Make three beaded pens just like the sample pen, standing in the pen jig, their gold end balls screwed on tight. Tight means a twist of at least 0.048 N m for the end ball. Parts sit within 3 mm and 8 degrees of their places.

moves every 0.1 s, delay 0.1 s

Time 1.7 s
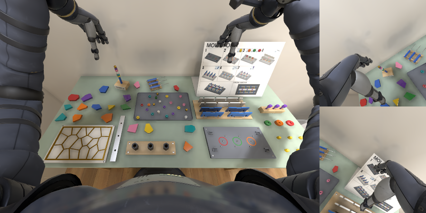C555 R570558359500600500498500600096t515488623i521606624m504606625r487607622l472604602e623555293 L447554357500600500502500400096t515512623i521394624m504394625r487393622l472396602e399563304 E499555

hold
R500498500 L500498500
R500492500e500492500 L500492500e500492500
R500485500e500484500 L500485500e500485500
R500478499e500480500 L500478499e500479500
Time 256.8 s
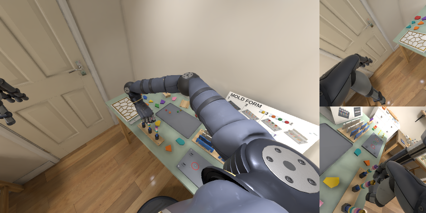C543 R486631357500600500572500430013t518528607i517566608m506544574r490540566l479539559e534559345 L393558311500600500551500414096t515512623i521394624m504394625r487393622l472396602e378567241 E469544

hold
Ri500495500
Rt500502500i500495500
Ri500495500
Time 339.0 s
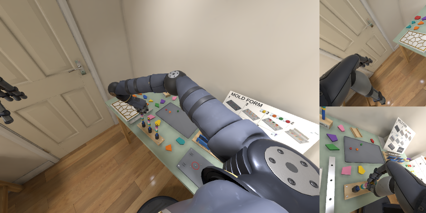C543 R474626371500600500599500513004t518537625i524553625m506558626r490543556l478542551e520555341 L393556311500600500551500414096t515512623i521394624m504394625r487393622l472396602e378565241 E469544

Rt498506498r500499502
Rt498505498i500501500m499495498r500499502l501499502
Rt499504499m500497499
Rt500501500m500499500r500500499l500500499
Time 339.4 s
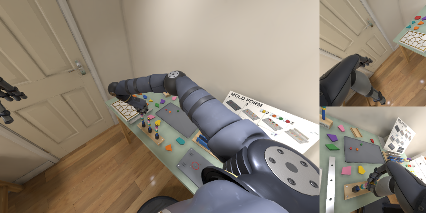C543 R474626371500600500599500513005t517536625i524554625m506559626r490542558l479541553e520555341 L393556311500600500551500414096t515512623i521394624m504394625r487393622l472396602e378565241 E469544

Rt501499500m500501500
Rt501498500i500502500m500502500
Rt500497500i500504500m500504500
Rt500495500i500507500m500505500r500500501l500500501
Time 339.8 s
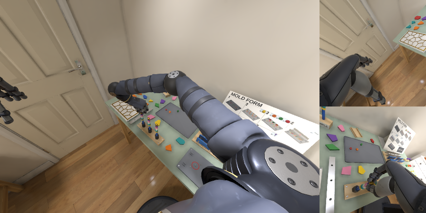C543 R474626371500600500599500513010t518534625i524556625m506561626r490542557l478541551e520555341 L393556311500600500551500414096t515512623i521394624m504394625r487393622l472396602e378565241 E469544

R500497500t498492499i500511500m500507499r500499502l500499504
R500487500r500499506l500499503e500486500 Le500499500
R500477500t498496500r500500504l501498503e501477499
R500475500r500500503l501499503e502479499
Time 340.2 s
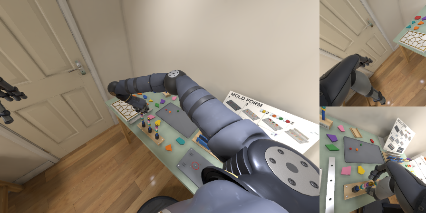C543 R474622371500600500599500513025t517527624i524566625m506568625r490541561l478540555e520550341 L393557311500600500551500414096t515512623i521394624m504394625r487393622l472396602e378565241 E469544

R501481499t499500500r500500502l501499503e501484499
R501490500m500499500r500500502
R500497500r500500502l500500502
Rr500500502
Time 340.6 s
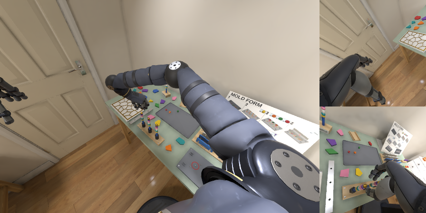C543 R474616371500600500599500513026t515526624i524567625m506567625r490541564l479539558e520546341 L393557311500600500551500414096t515512623i521394624m504394625r487393622l472396602e378566241 E469544

hold
R500496500r500499501l500500501
R500484500r500499501e499489499
R500471500e500475496
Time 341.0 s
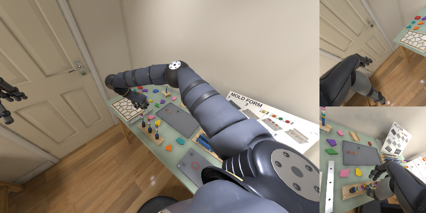C543 R474612371500600500599500513026t515526624i524567625m506567625r490540566l478539560e520544340 L393557311500600500551500414096t515512623i521394624m504394625r487393622l472396602e378566241 E469544

R500460500e502471495
R500456499e503475496
R500463499
R500475500
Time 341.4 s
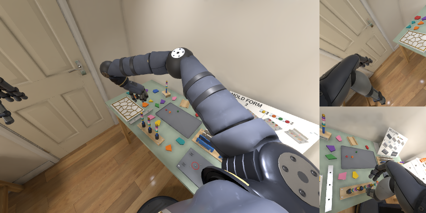C543 R474597371500600500599500513026t515526624i524567625m506567625r490540566l478539560e521534339 L393557311500600500551500414096t515512623i521394624m504394625r487393622l472396602e378566241 E469544

R500488501
hold
R500500500
hold
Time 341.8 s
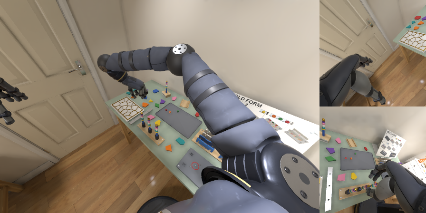C543 R474594371500600500599500513026t515526624i524567625m506567625r490540566l478539560e521533338 L393557311500600500551500414096t515512623i521394624m504394625r487393622l472396602e378566241 E469544

hold
hold
hold
hold
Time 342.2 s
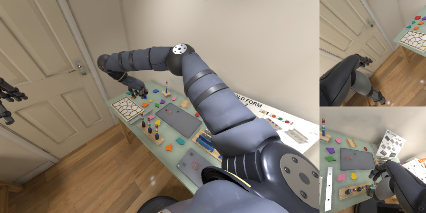C543 R474594371500600500599500513026t515526624i524567625m506567625r490540566l478539560e521533339 L393557311500600500551500414096t515512623i521394624m504394625r487393622l472396602e378566241 E469544

hold
hold
